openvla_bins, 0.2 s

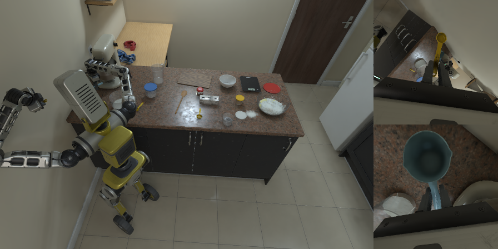R -722 -295 1698, -9 70 71, -64 -59 50, 19. L -768 -117 1128, -16 1 99, -48 -87 -7, 13. Base. Camera 1213, 3 -67 -74

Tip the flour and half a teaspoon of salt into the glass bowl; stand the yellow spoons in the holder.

128 125 144 122 151 167 1 128 128 128 128 128 128 1 128 128 128
